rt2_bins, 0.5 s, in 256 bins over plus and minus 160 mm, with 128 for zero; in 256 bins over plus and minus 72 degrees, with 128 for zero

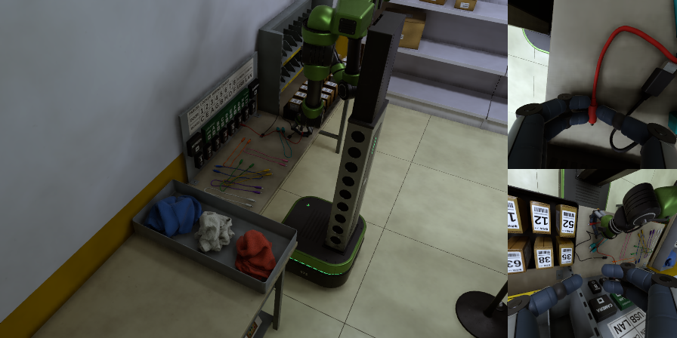R 301 -322 314, 10 46 -88, -24 87 43, 24, tips 0 -21 129, 12 20 131, -12 20 131. L 254 -172 1, 0 -13 -99, 98 20 -3, 7, tips 0 13 128, 12 -11 130, -12 -11 131. Base. Camera -429 1687 1490, 35 -66 -67, -88 -48 1

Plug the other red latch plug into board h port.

0 128 128 128 128 128 128 207 128 128 128 128 128 128 128 128 128 128 127 129 128 128 128 255 128 119 122 128 134 124 128 135 125 128 128 128
